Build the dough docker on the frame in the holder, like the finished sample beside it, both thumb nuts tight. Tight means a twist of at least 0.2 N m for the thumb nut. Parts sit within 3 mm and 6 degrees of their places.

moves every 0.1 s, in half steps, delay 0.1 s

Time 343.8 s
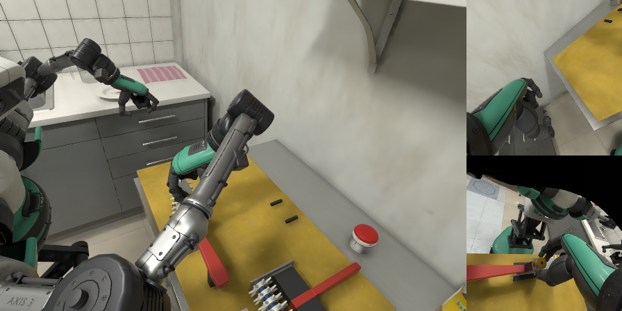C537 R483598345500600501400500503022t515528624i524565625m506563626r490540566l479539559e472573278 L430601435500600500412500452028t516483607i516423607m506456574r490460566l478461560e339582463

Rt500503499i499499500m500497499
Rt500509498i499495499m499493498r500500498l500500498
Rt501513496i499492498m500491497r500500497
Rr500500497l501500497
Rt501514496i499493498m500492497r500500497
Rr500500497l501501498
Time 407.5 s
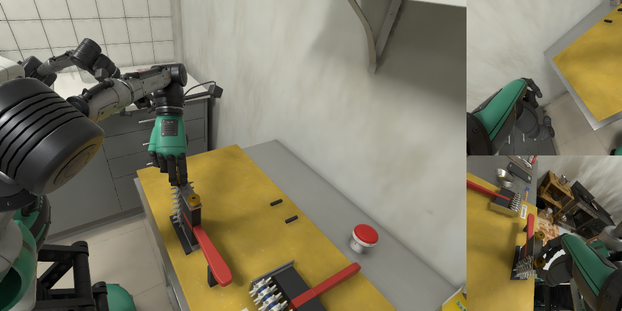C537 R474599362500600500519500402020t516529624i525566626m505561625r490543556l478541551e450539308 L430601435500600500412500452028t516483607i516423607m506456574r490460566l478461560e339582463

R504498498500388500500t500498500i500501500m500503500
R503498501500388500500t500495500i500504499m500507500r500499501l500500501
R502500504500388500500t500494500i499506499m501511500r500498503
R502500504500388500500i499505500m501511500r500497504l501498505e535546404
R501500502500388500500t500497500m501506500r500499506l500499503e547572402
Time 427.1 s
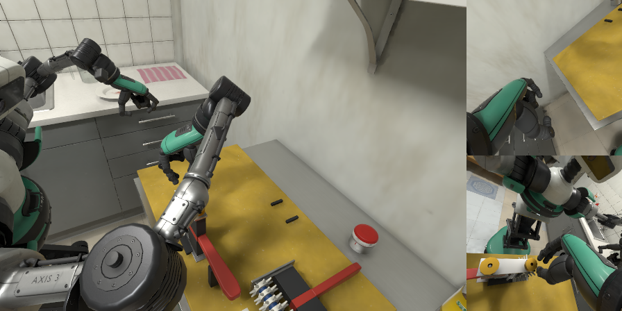C537 R475599361500600500400500501010t515532624i524556626m506558625r490540566l478539560e475575291 L430600435500600500412500452028t516483607i516423607m506456574r490460566l478461560e339582463

Rt500504500m500495500
Rt500504500m500496500
Rt500504500
Rt500504500
Rt500504500
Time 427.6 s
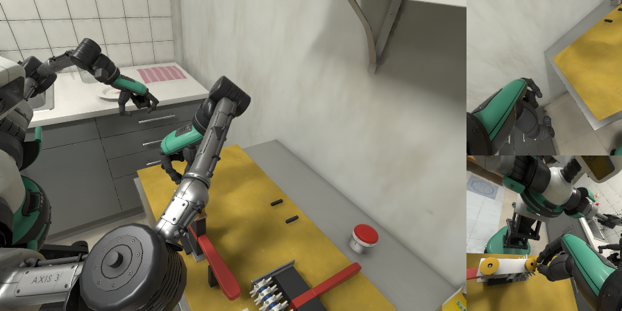C537 R475599361500600500400500501000t515538624i524550625m506551626r490540566l478539560e475575291 L430600435500600500412500452028t516483607i516423607m506456574r490460566l478461560e339582463

Rt500503499i499499500m500498499
Rt502517493i498492497m499492495r500500498l501500498
Rt504531484i496485493m498485491r500500497l501500497
R500498500t505535480i495483491m498483489r500500498l501500498
R501494502t503521489i497492496m499494495
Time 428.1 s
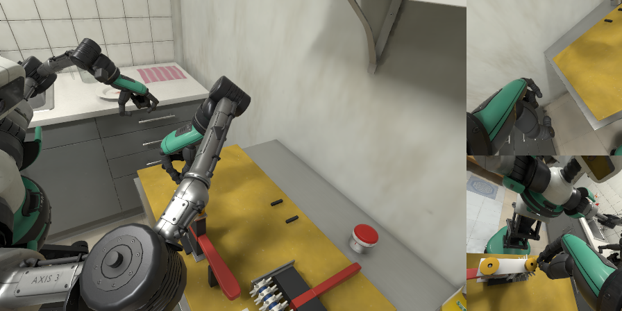C537 R475599361500600500400500501000t515545623i523550625m506548624r490540564l479539558e475575291 L430600435500600500412500452028t516483607i516423607m506456574r490460566l478461560e339582463

R499488503t501494499i501510500m500513500r500500501l500500501
R498480501500492500500t500475503i502524502m501522502r500500502l500500502
R499476498500482500500t500474503i501517501m500517502e493474517
R503480492500470500500i500514500m500515501e477436512
R508488485500462500500i499505499e458402510
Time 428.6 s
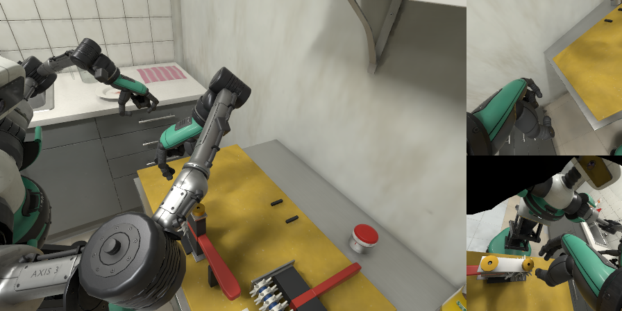C537 R475595361500600500400500492030t515524625i524570626m506568625r490540566l479539559e474573293 L430600435500600500412500452028t516483607i516423607m506456574r490460566l478461560e339582463

R512494480500456500500t500502500i500498499m501500500e440388519
R515500477500454500500t500499500i500501500m500501500e423384534
R514508475500456500500t500499500i500501500m500501500e422402541
R511514481500474500500m500501500e454450525
R505522493e493494504
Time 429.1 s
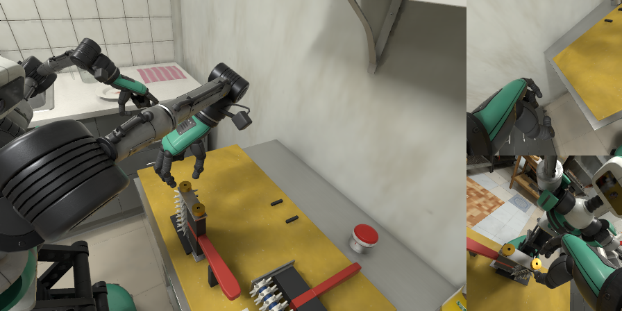C537 R478594356499600500410500456038t515520624i524573626m506574625r490540566l479539559e458546299 L430600435500600500412500452028t516483607i516423607m506456574r490460566l478461560e339582463

R504522498499498498500e511512495
R502514499e511510495
R498508501500500500500
hold
hold
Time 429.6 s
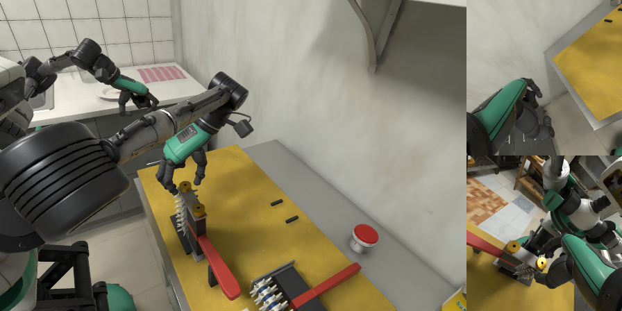C537 R478599355500600500411500454038t515520624i524574625m506573625r490540566l479539559e459546299 L430600435500600500412500452028t516483607i516423607m506456574r490460566l478461560e339582463

hold
R502500499t500504500i500496500m500497500
Rt500506500i500495500m500495500
Ri500494500m500495500
Rt500505500i500494500m500495500
Rt500504500i500494500m500495500
